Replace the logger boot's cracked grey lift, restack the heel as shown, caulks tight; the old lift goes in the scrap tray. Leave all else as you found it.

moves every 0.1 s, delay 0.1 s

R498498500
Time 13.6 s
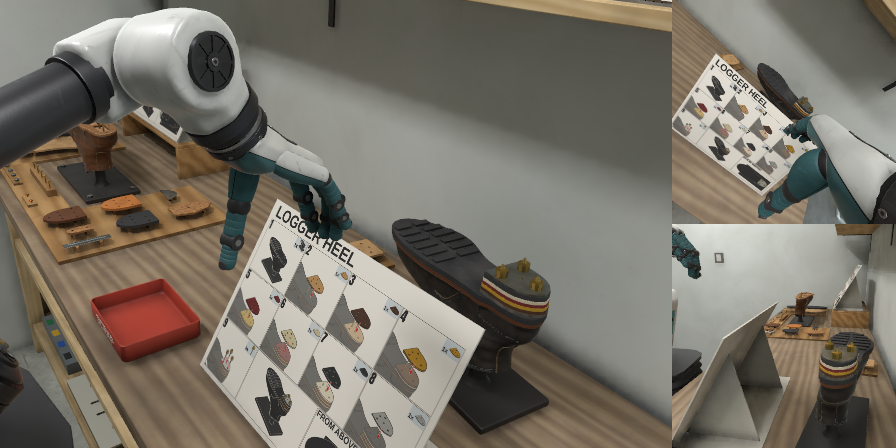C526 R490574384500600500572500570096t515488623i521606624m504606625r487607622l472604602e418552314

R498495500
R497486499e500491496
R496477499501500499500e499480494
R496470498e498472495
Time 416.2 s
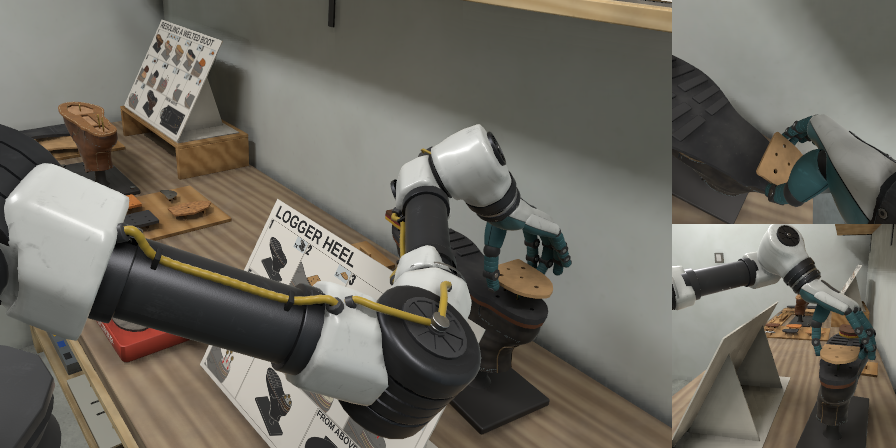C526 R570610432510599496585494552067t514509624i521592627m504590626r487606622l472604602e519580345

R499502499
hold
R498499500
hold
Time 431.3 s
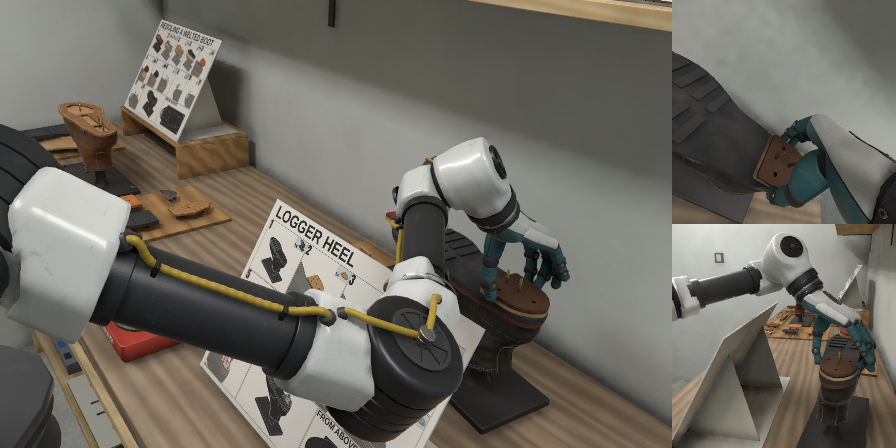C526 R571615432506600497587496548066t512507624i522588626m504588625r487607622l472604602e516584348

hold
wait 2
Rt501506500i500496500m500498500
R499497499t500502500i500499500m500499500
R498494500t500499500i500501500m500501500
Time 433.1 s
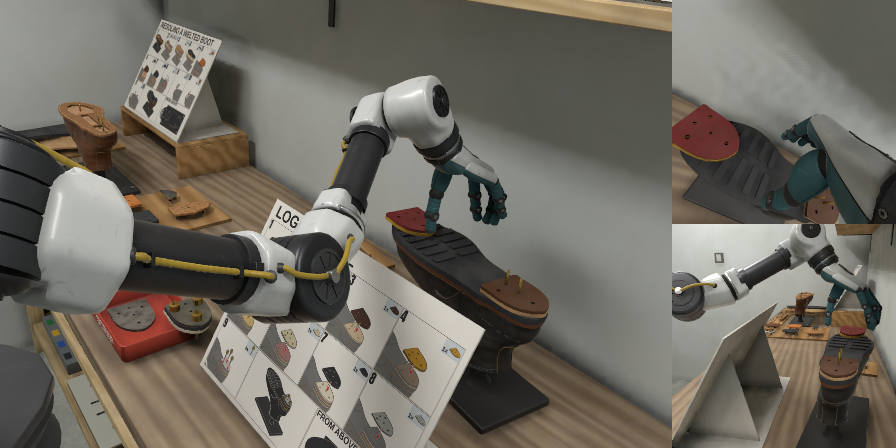C526 R554603465502600499588499547085t515496624i521594628m504598625r487598621l472599605e492587390

R476504540i500504498
R479506534i501505498
R482508527i501505498
R487506518i500505498
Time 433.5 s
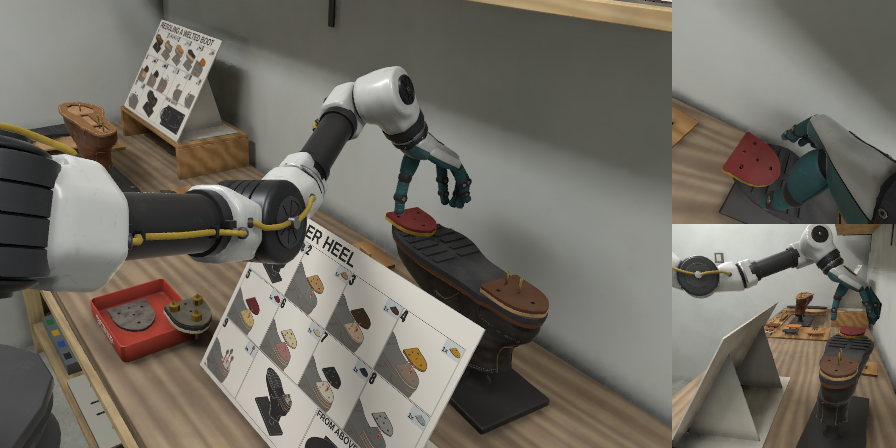C526 R544605482500600500589500546085t515496624i521593628m504598625r487598621l472599605e481577404

R491504511i500504498
Ri500504498
R498499500i500504498
Ri500504498
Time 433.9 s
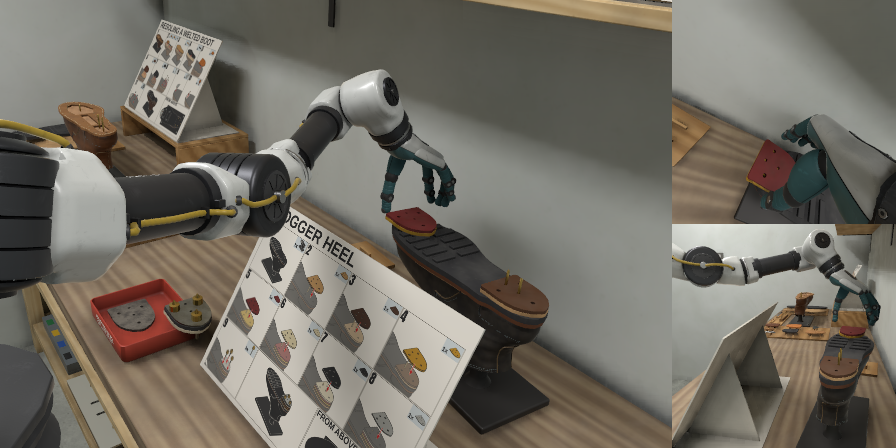C526 R540608488501600500589500546085t515496624i521594628m504598625r487598621l472599605e477572408

Ri500504498
Ri501504498
R498501498t500495500i501509498m500505500r500505500l500503498
R499508497
R499513497i500508498
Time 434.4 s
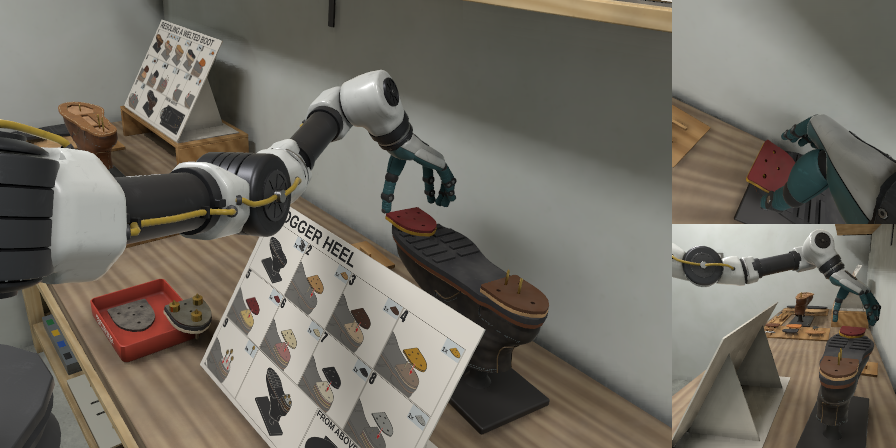C526 R540608488501600500589499546087t515495624i521595627m504599625r487599621l472599605e477572408

R500515496500501500500m500501500
R499512497
R498508498
hold
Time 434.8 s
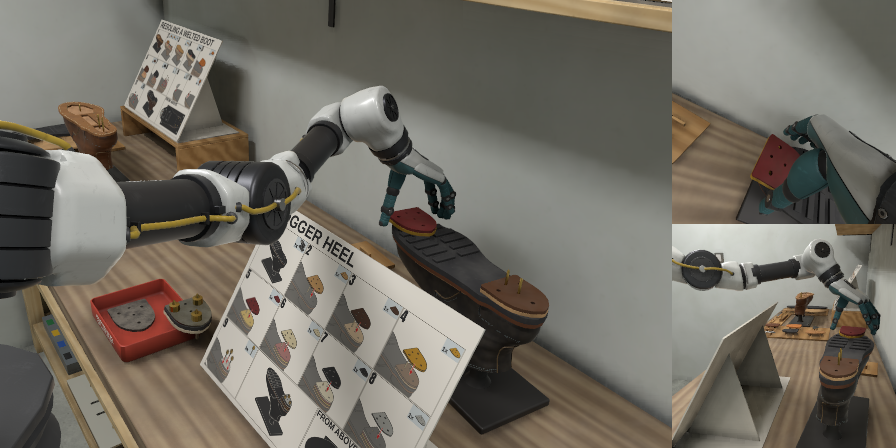C526 R541614488500600500589499545096t515491624i521603625m504603625r487603621l473599605e477574407

R498499498
hold
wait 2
R499499498
hold
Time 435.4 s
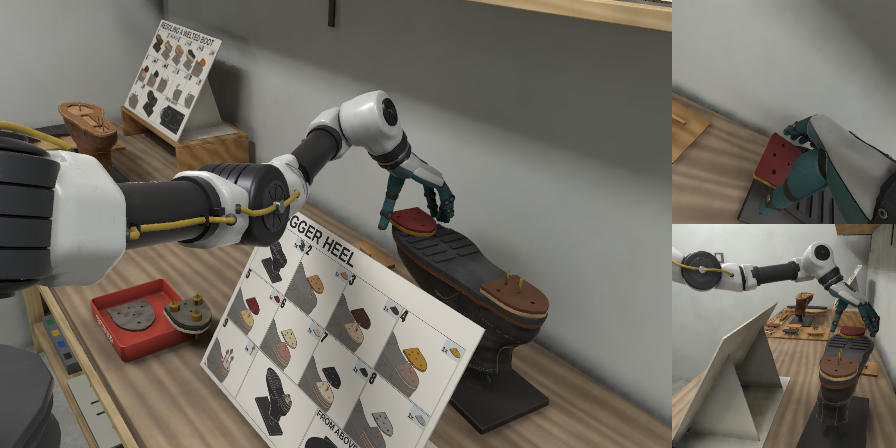C526 R540616488501600500589499545096t515491624i521603625m504603625r487603621l473599605e477575407

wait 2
Rt498499499i501502499m500494500l500502499
Rt497502500i501499500
Rt498504501i501500500m500494501
Rt500508501i500503499m500494500
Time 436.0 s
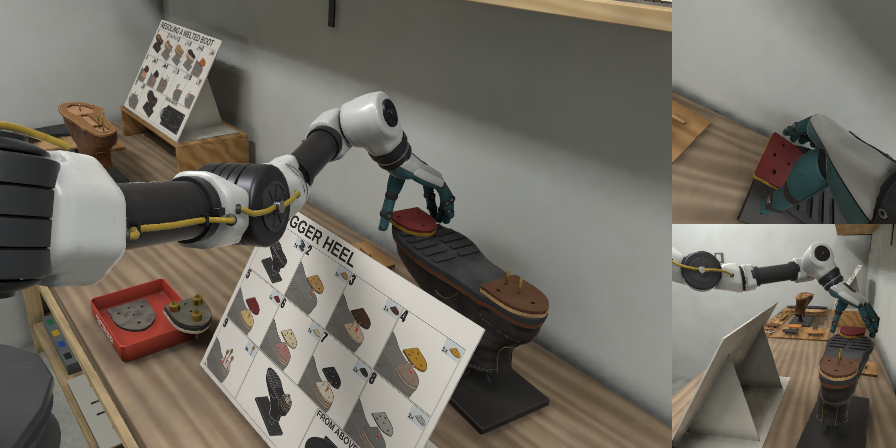C526 R541616488501600500589499545093t513491624i522601626m504598625r487603621l473599605e477575407

Rt500506501i500503499m500494500l499502499
Rt500503500m500494500
Rt501505500i500502499m500494500
Rt501505500m500494499l500502499
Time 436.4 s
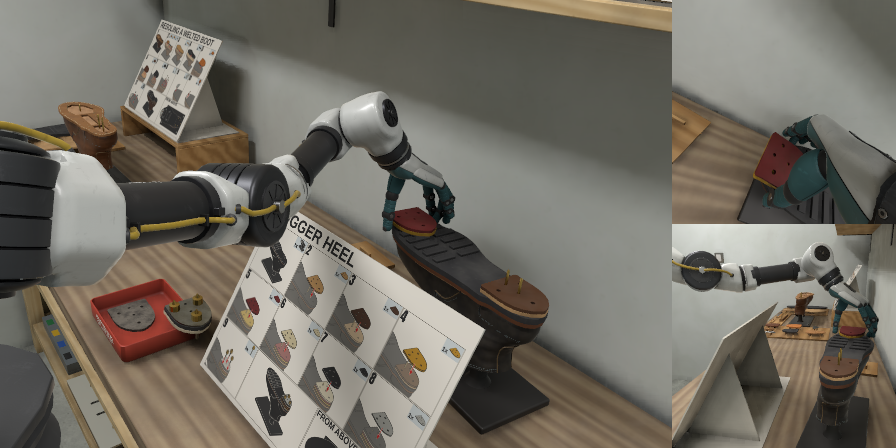C526 R541616488501600500589499545082t513498625i522600626m504592626r487603621l473600605e477575407

Rt501506500i500502499m500494499
Rt501506500m500494500l500503499
Rt501506500m499494500l499503498
Rt501508500i500503500
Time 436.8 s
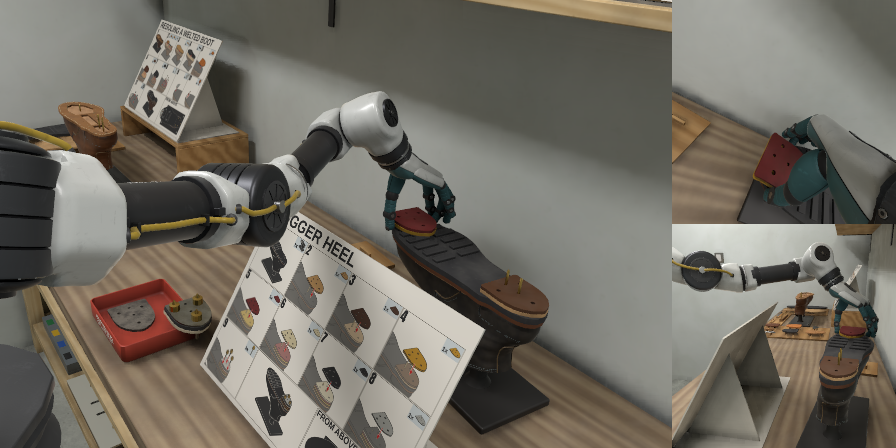C526 R541616488501600500589499546075t514503625i521598627m504589625r487603621l473601604e477575407

Rt500510499l500502499
Rt500511499l500502499
R498497497t500513499i500498500m500494499
R499494497i500496501l499502499
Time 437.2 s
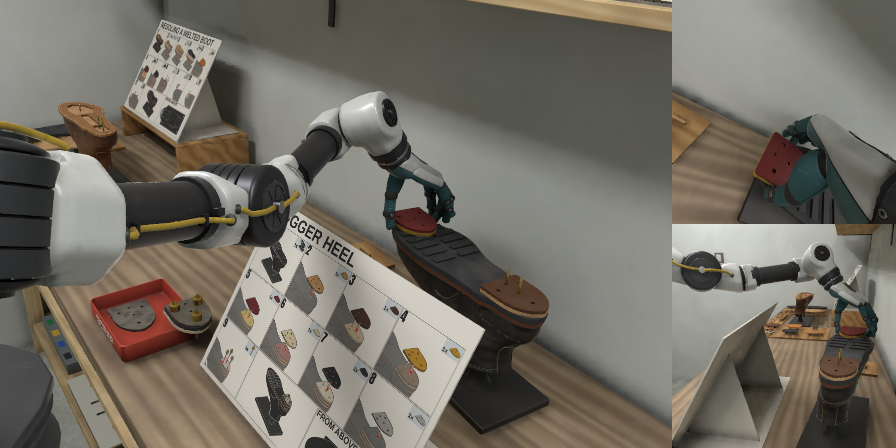C526 R540616488501600501589499546073t514506624i521599626m503590626r487603621l473602603e477575407

R500490498t500511500i500496501
R500488498
R499490498
R498494498t498507500
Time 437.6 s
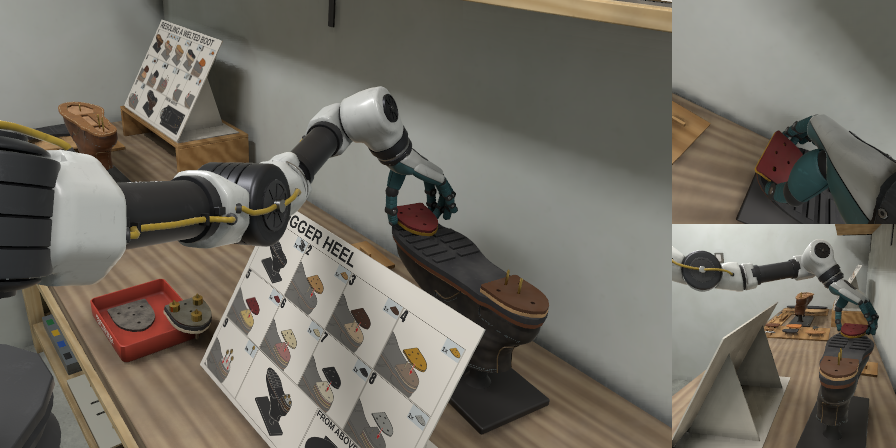C526 R541614488501600500589499546067t515511624i521595627m503590625r487603621l472604602e477575407

Rt497507500
R498497499t497508499
hold
hold
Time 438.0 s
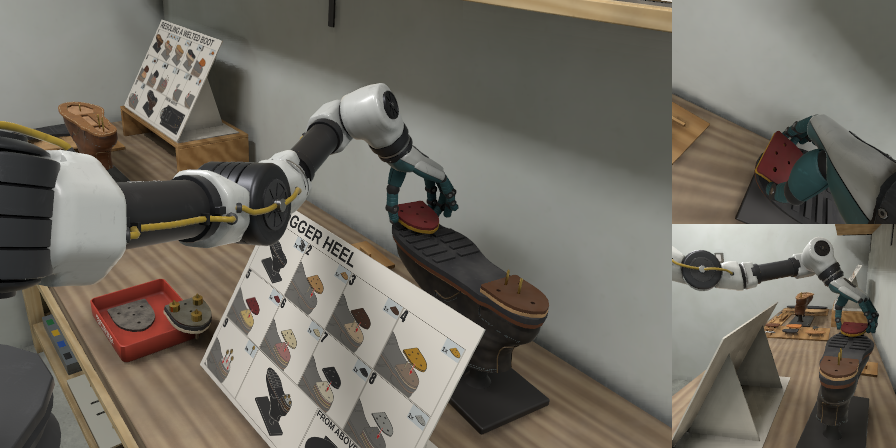C526 R541613487501600500589499545067t513511625i521595627m503590625r487603621l472604602e477574407

Rt500507499i500502499
Rt501507500i500499500m500492500
Rt502507500
Rt502507500i500496500
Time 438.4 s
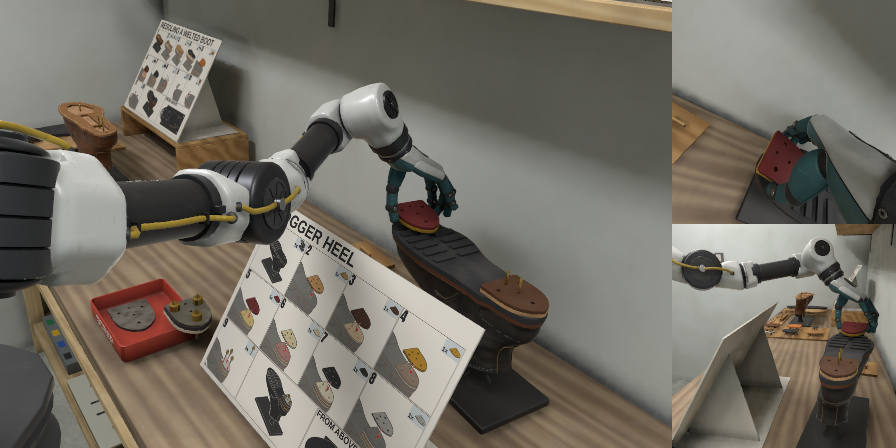C526 R541613488501600500589499545067t513511624i521596626m503591625r487603621l472604602e477574407

Ri500498500m501493499
Ri500498500
Rt499508500i500496500
hold
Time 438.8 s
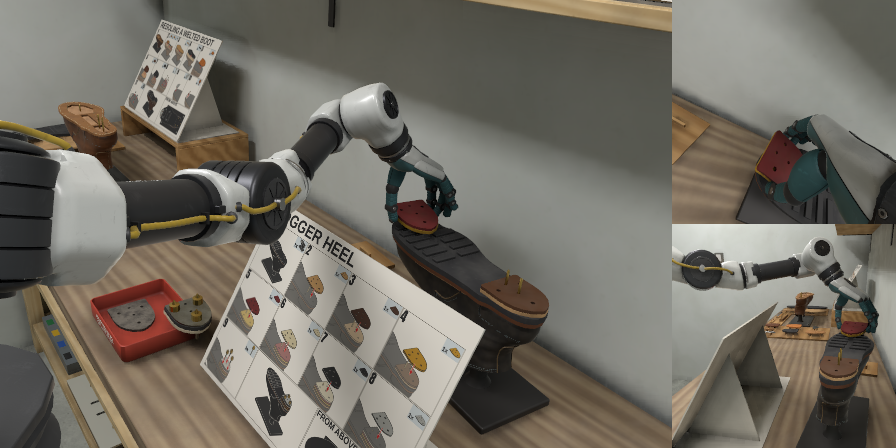C526 R541613488501600500589499545066t515511624i521593627m503590625r487603621l472604602e477574407

hold
R500495496499499499500i500495501
R502492493498498498500
R504488489496497497500
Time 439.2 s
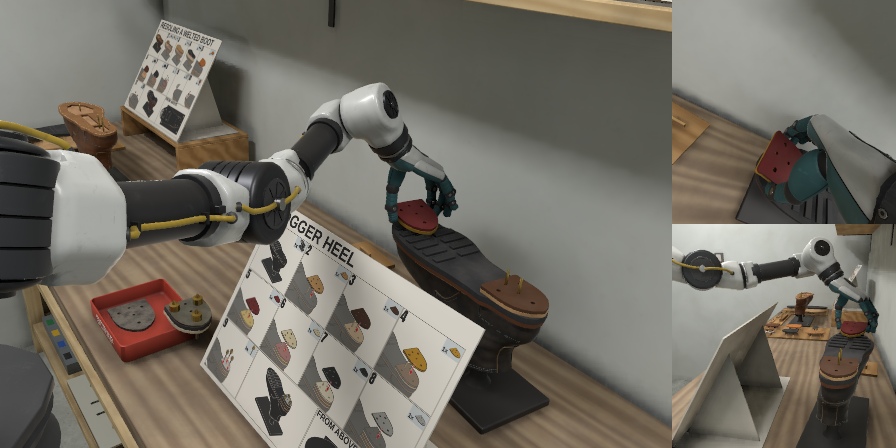C526 R541612487501600500589499546065t515510625i522591627m503589625r487603621l472604602e477574407

R506486484495496496500t499509500i499495500
R509485479495496496500
R511488474495496497500t499510500
R515490468
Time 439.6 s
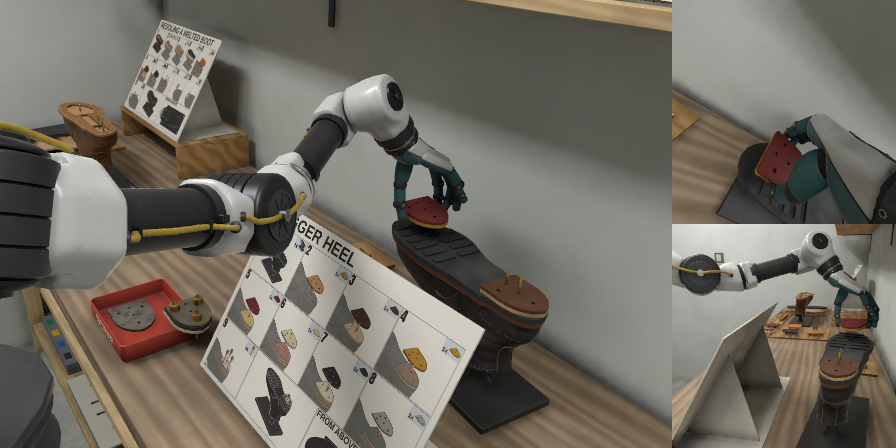C526 R544608482506600494586498550065t514509625i521589627m503589625r487603621l472604602e479578404

R518492463498499499500
R521493459499499499500
R521494458499499499500
R520495457
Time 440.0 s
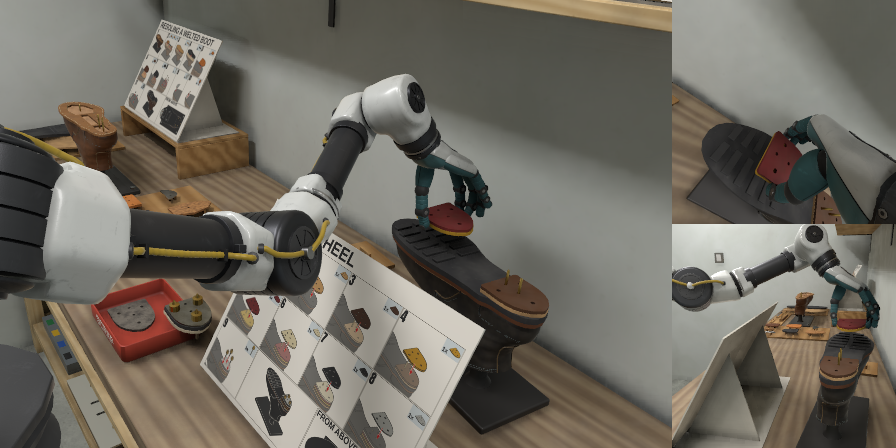C526 R552605468508599491585498553065t513509625i521589627m503589625r487603621l472604602e488586394

R519495456499500500500
R520495458
R521495460499500500500
R521496461
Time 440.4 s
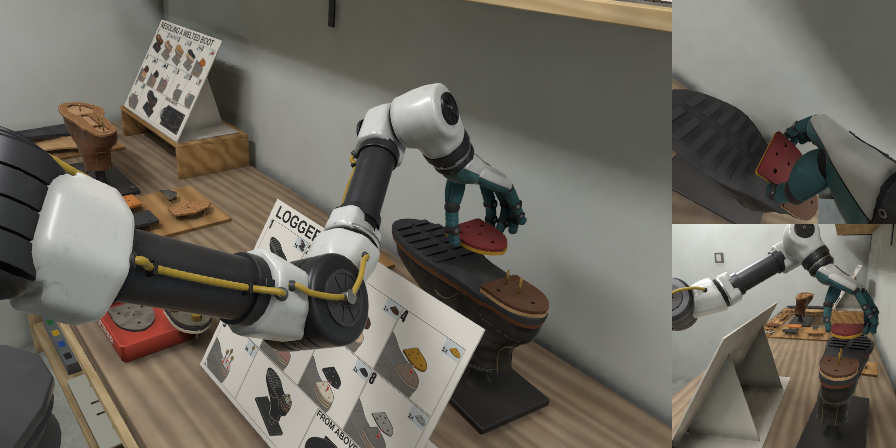C526 R561604451509599490585497553065t513509625i521589627m503589625r487603621l472604602e500590378

R519497464499499500500
R514500471
R509503478
R505506485
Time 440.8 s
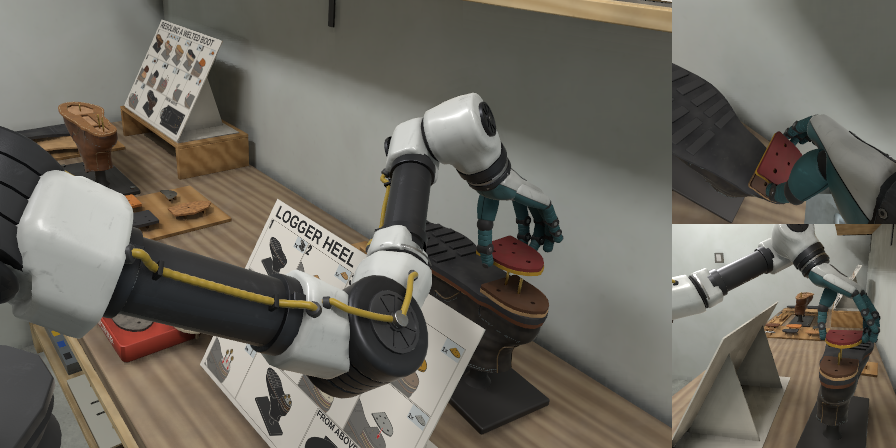C526 R569604436509599489584498554065t513509625i521589627m503589625r487603621l472604602e512586360

R503506489
R501504493
R500502495
R499500497
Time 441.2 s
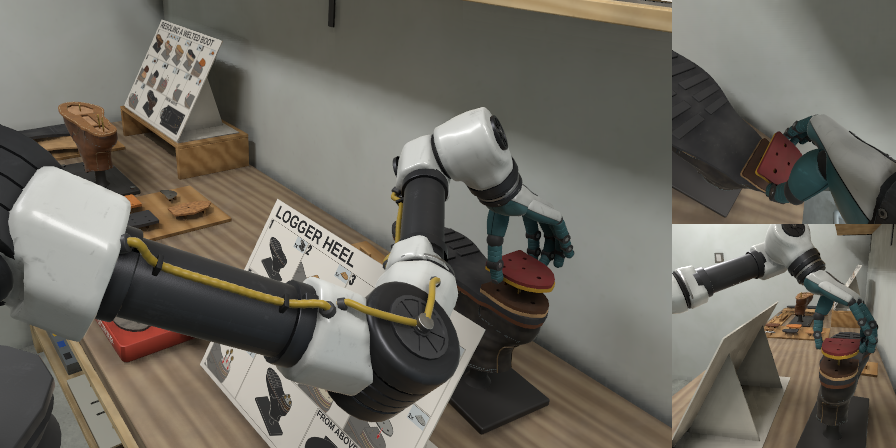C526 R571607432509599489584498554065t513509625i521589627m503589625r487603621l472604602e516583351

hold
hold
hold
hold
R499498500499502500500
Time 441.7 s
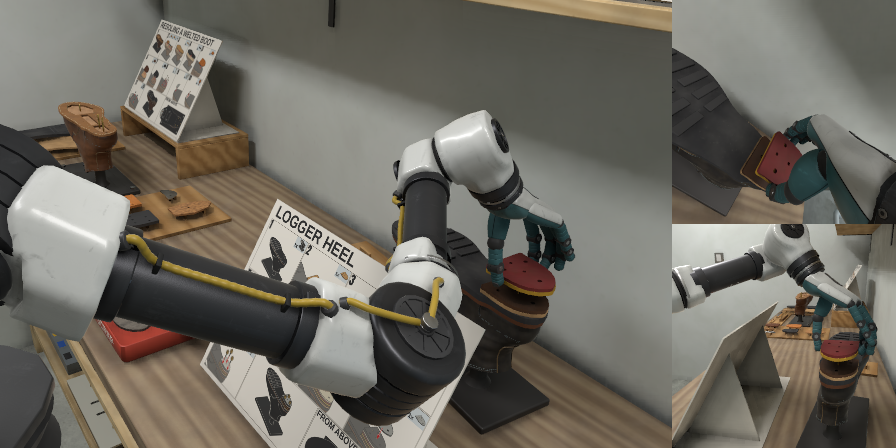C526 R571607431509599489584498554065t513509625i521589627m503589625r487603621l472604602e517582350

R499498502498503501500
R498498502498502501500
hold
hold
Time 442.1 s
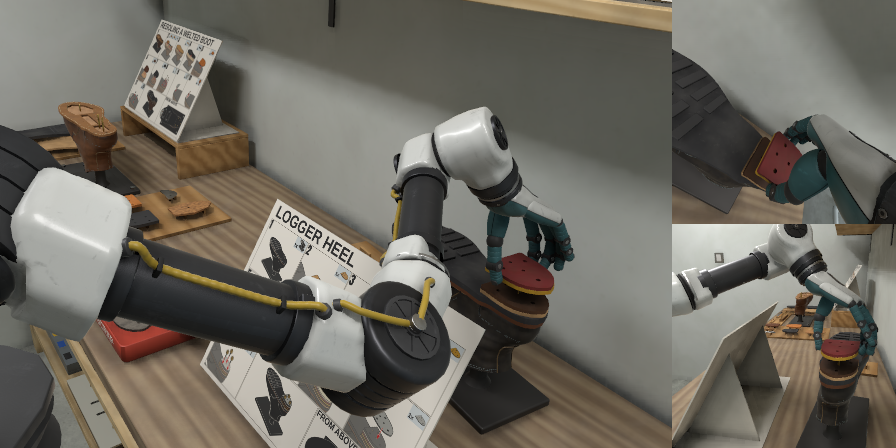C526 R571607432508599487586500552065t513509625i521589627m503589625r487603621l472604602e515585354

hold
R499499499
hold
R498500500
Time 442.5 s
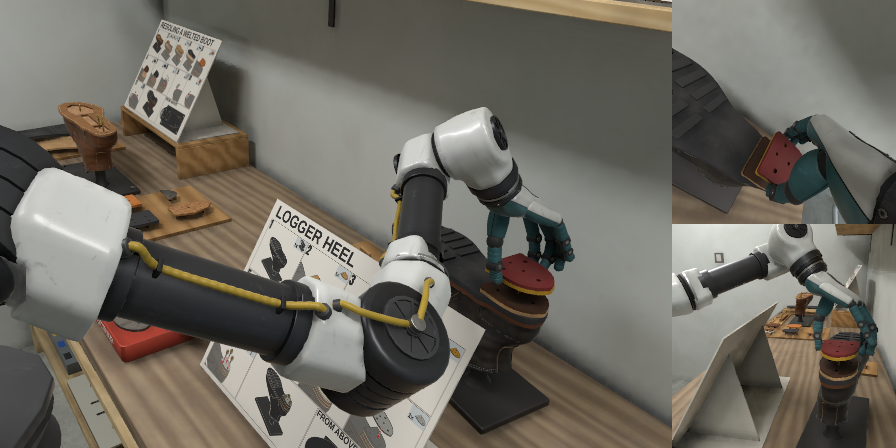C526 R571608432508599487586500552065t513509625i521589627m503589625r487603621l472604602e514585355

R498501500
R498503499
R499503499
R499502499
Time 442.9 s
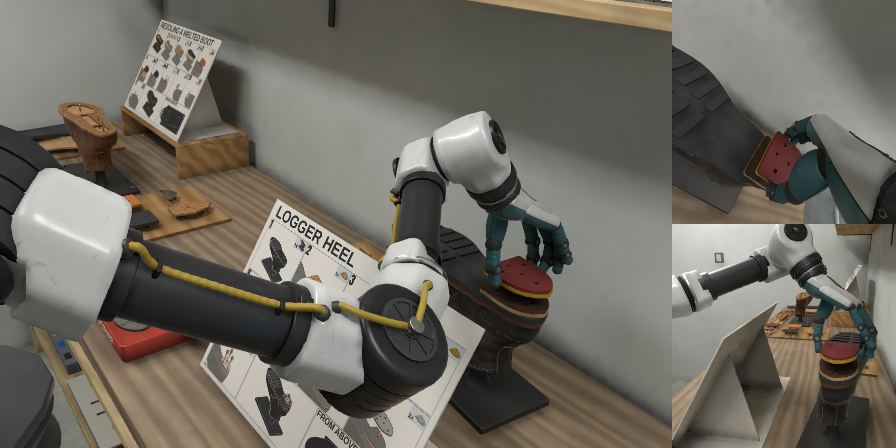C526 R570609432508599487586500552065t513509625i521589627m503589625r487603621l472604602e514585355

R498502499
R498502499
R499502499
R499502499
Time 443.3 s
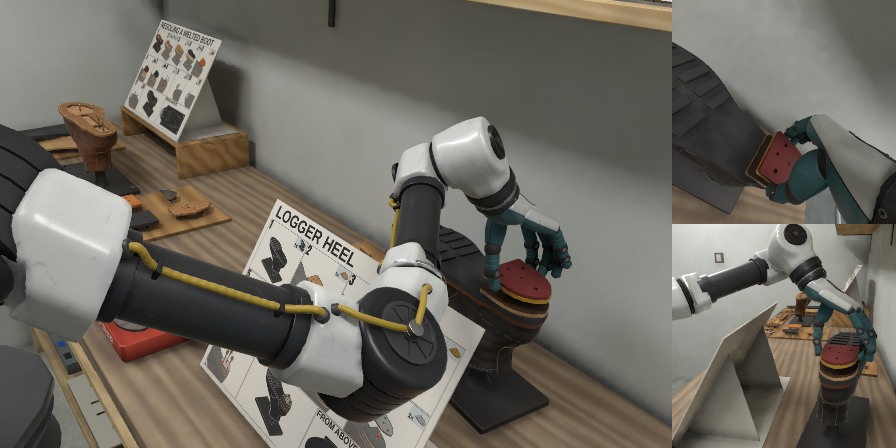C526 R570610432508599487586500552065t513509625i521590627m503589625r487603621l472604602e514586354

hold
hold
hold
R499499499
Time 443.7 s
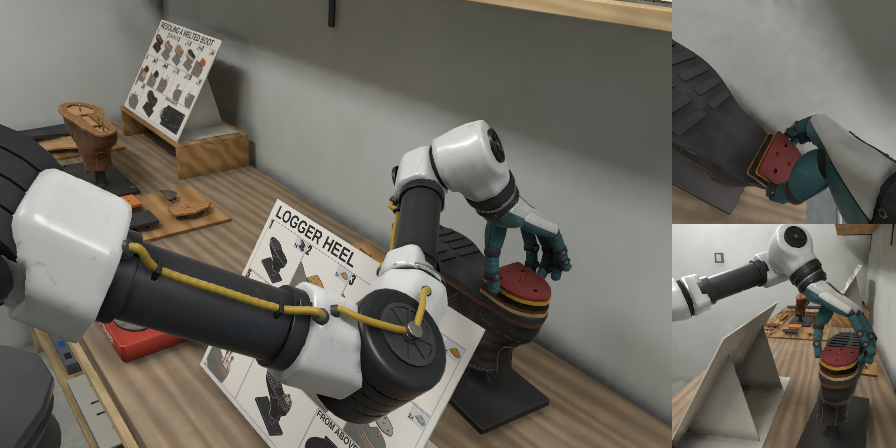C526 R570612432508599487586500552065t513509625i521590627m503589625r487603621l472604602e514586354

R499500499
R499502499
R499503499
R499502499
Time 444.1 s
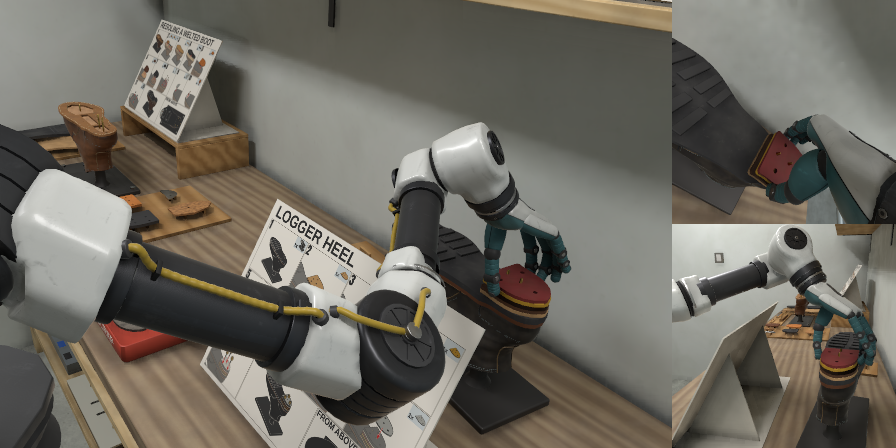C526 R571613432508599487586500552065t513509625i521589627m503589625r487603621l472604602e514587354

R499501499
hold
hold
hold
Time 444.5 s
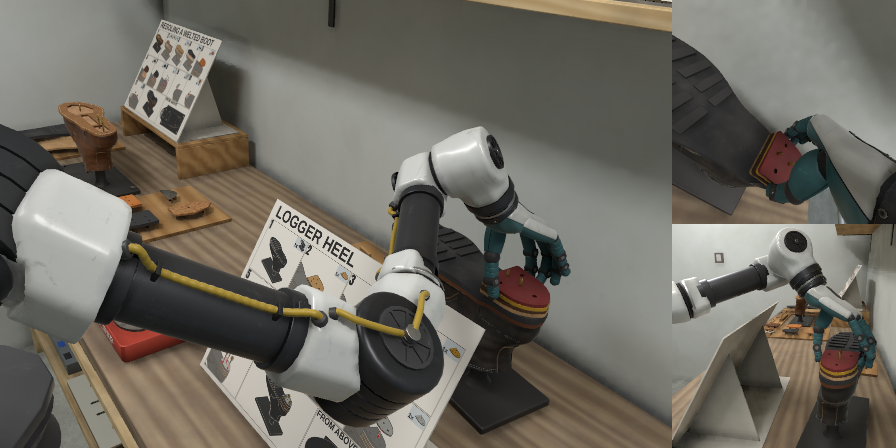C526 R571614432508599487586500552065t513509625i521589627m504589625r487603621l472604602e513587354

Rt501505500i500498500m500497500
Rt500499500i500499500m500499500
Rt500498500i500502500m500502500r500502500
Rt499496500i500504501m500504500r500505500
Rt500489500i500507500m500511500r500504500
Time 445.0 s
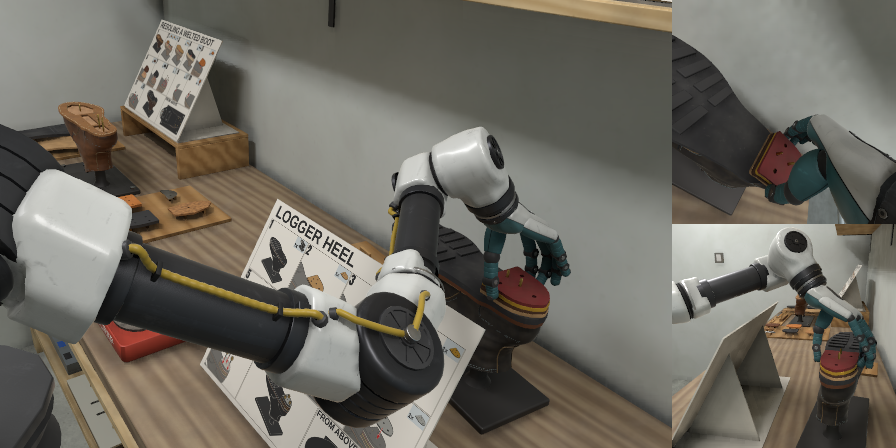C526 R571614432508599487586500552068t514507625i521591627m503590625r487604621l472604602e513587354

Rt501488500i500509499
Ri500505499r500498500
Rt501496499i500502499r500494500
R499495500r500494500l500498501
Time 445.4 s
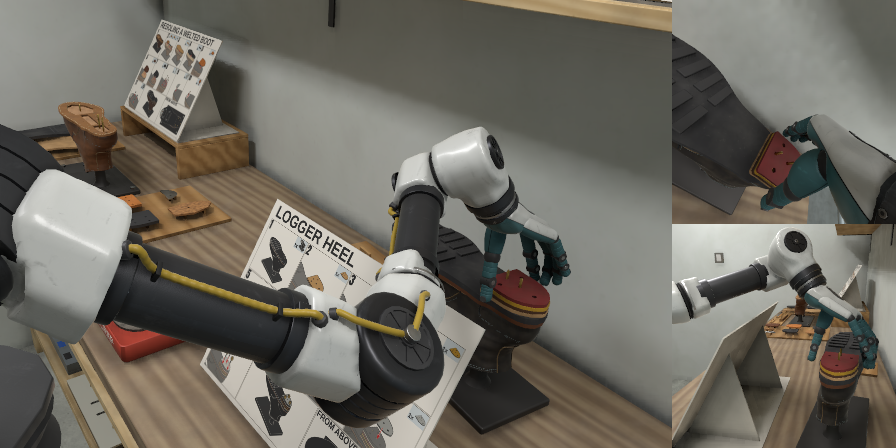C526 R571614432508599487586500552090t514495625i521600626m503600625r487606621l472604602e513587354

R499491499i500500499l501496502
R498482500501500500500m501500500
R497473501502501501500l500498501
R497467503504502502500i500501500
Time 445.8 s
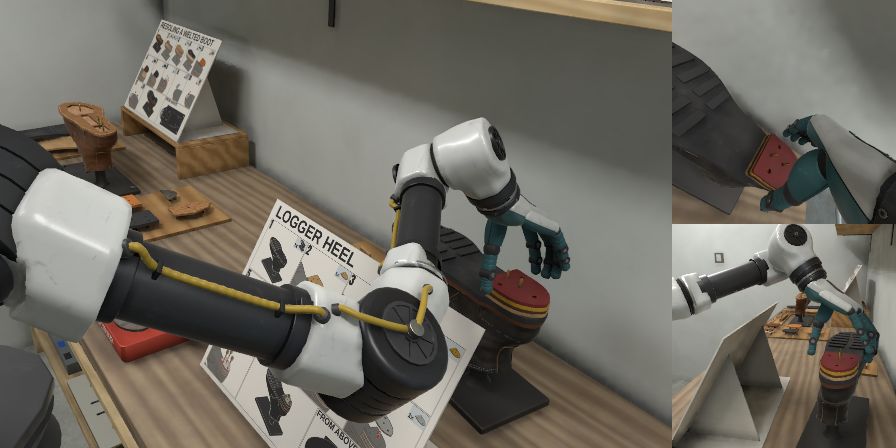C526 R571609432508599487586500552091t515494624i521599625m504600625r487601621l472600604e514586354

R497467505508503505500
R498471505509503505500
R497478504508503504500
R497487503505502503500
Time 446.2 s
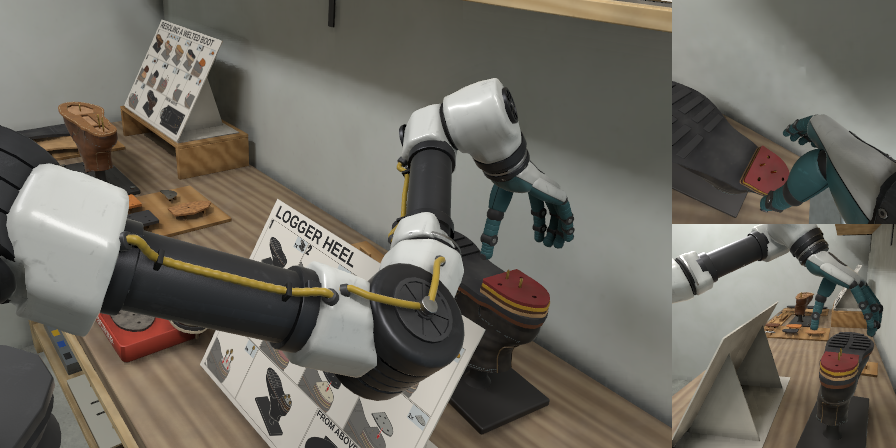C526 R570598434502600497588500548091t515494624i521600625m504600625r487601621l472600604e517580354

hold
R499497500
hold
hold
B501502500
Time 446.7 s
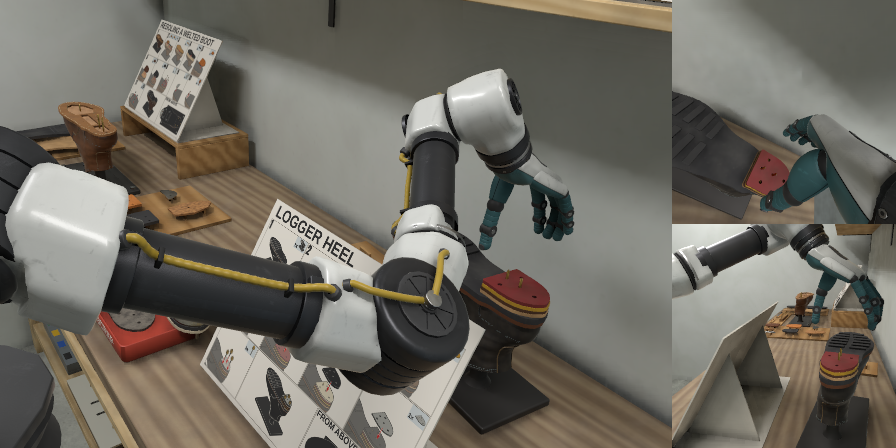C526 R569596435499600500588500547091t515494624i521600625m504600625r487601621l472600604e518578354

B505508499
B510518499
B516527498
B521536498
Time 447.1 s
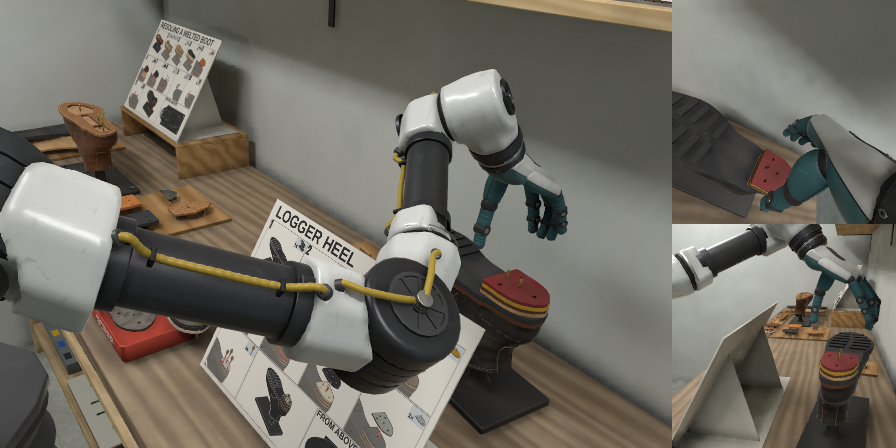C526 R566596437499600500588501547091t515494624i521600625m504600625r487601621l472600604e515578356

B525543497
B528549497
B531554496
B534559496
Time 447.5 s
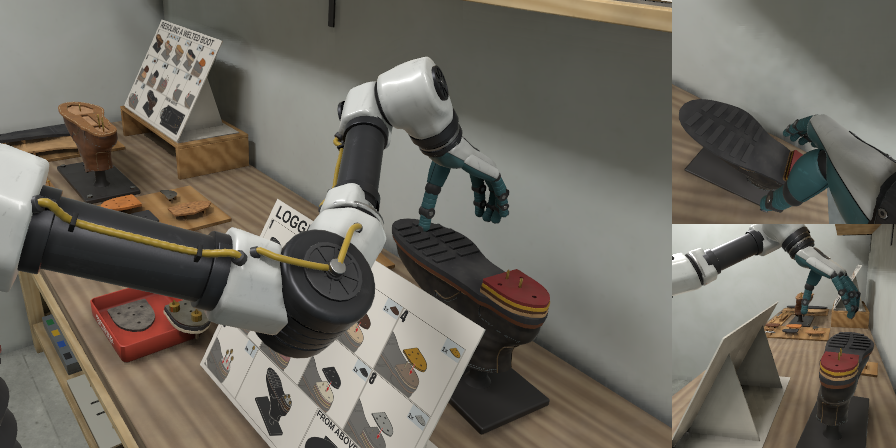C526 R548595448500600500589500546091t515494624i521600625m504600625r487601621l472600604e498578366

B535560496
B535560496
B535560496
B533556497
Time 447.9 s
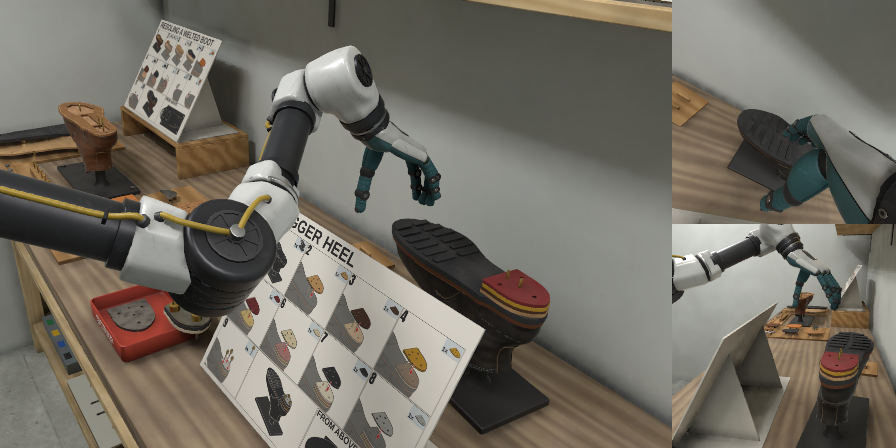C526 R525595463500600500589500545091t515494624i521600625m504600625r487601621l472600604e475578381

B530552497
B526546497
B523539497
R500498497 B518531498
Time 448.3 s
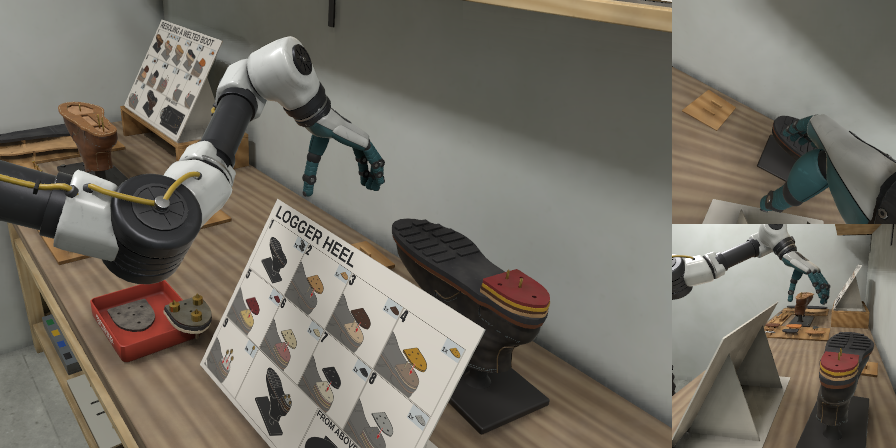C526 R506596476500600500590500544091t515494624i521600625m504600625r487601621l472600604e454578395

B513523499
B507513499
hold
hold
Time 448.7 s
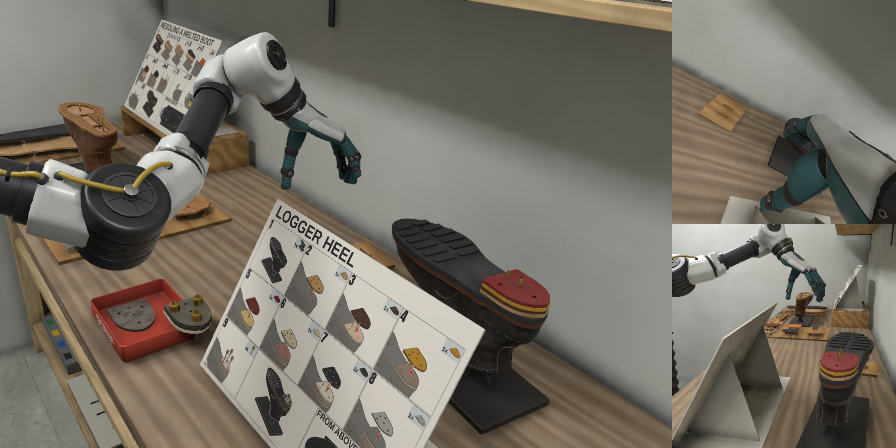C526 R498596481500600500590500544091t515494624i521600625m504600625r487601621l472600604e444578401

hold
hold
hold
hold
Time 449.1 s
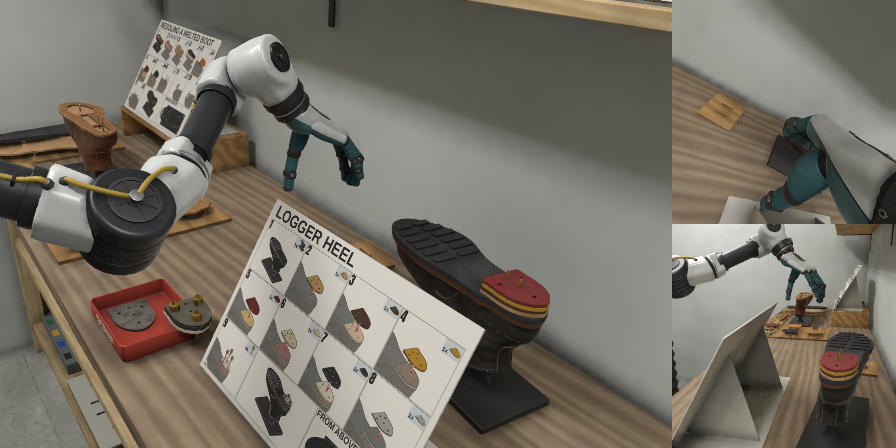C526 R499596480499600500590501544091t515494624i521600625m504600625r487601621l472600604e444578401

hold
hold
hold
hold
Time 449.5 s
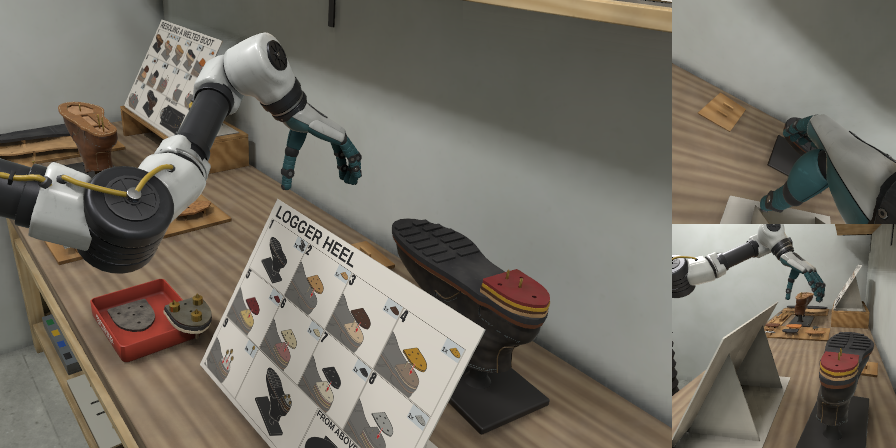C526 R499596480500600500590500544091t515494624i521600625m504600625r487601621l472600604e444578401

R493499503500499500500t500498500i500501500m500501500l500501500
R485501508
R473504515500497500500
R463506519500496500500
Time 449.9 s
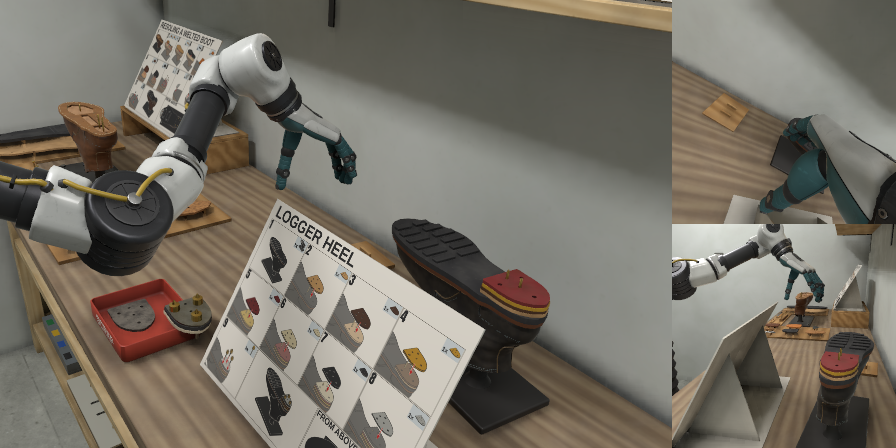C526 R495596482499600500589500545094t515492624i521601625m504601625r487601621l472601604e443580403

R458508520500495500500
R456510516500495500500
R457515504500496500500
R459521492500497500500
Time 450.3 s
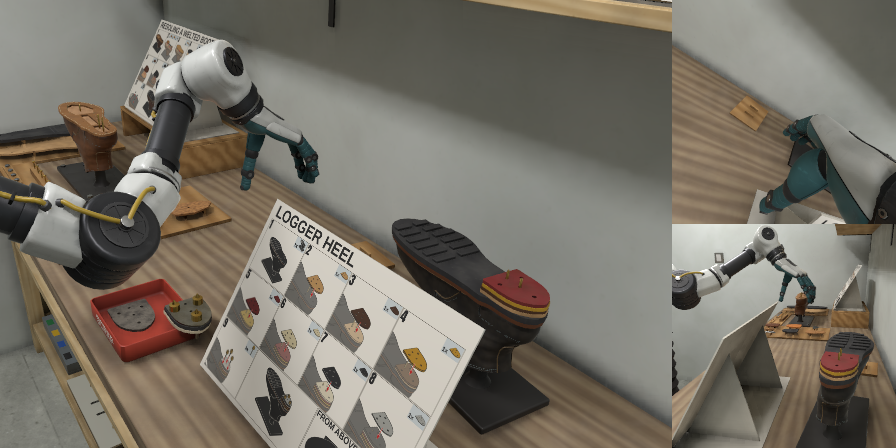C526 R478601490500600500586500551094t515492624i521601625m504601625r487601621l472601604e437589408

R460527481500497500500
R460530474
R459532472500498500500
R461532474500498501500
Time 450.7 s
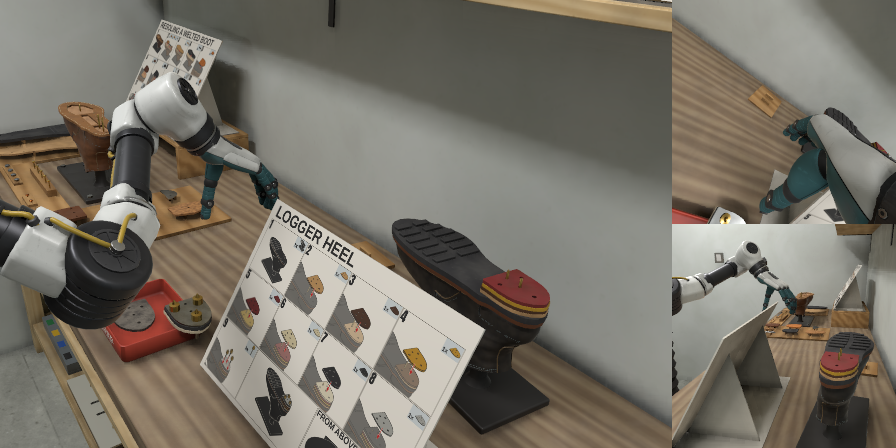C526 R462612482501600500584499554094t515492624i521601625m504601625r487601621l472601604e438592394

R466532476499498501500
R473532479
R481532483
R486532486
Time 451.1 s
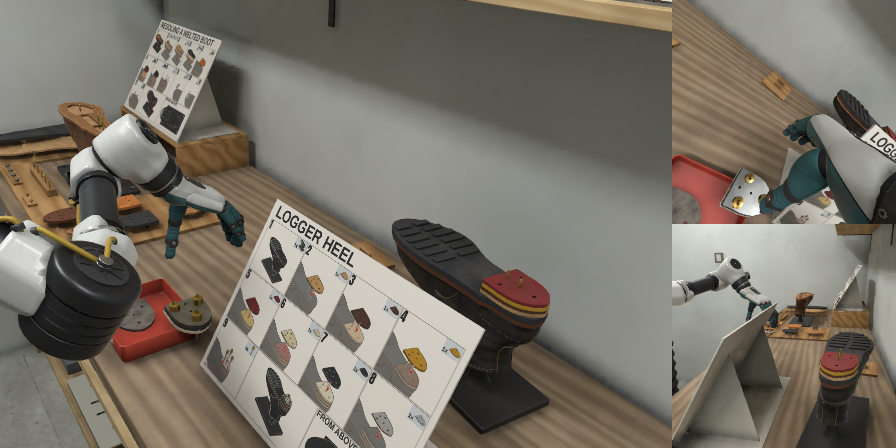C526 R450626472501600500583500555094t515492624i521601625m504601625r487601621l472601604e439591379

R489532488
R491531489
R493522491
R495514493
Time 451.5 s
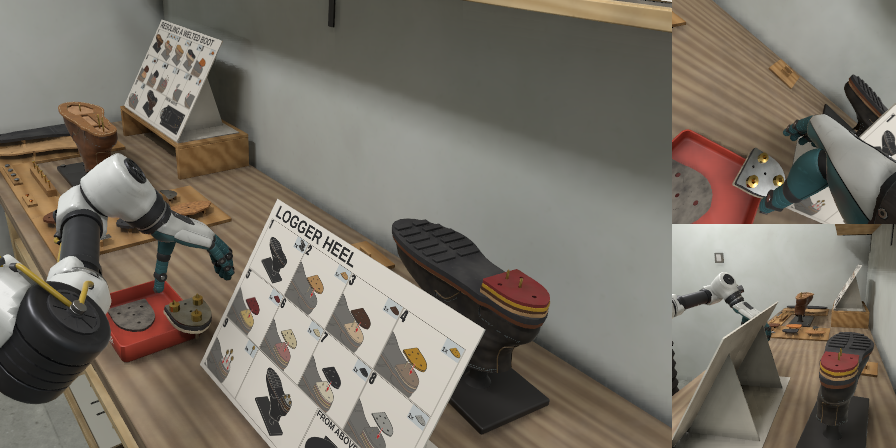C526 R446639467500600500583500555094t515492624i521601625m504601625r487601621l472601604e431600373

R497505498
R499502500
R499499501
hold
hold
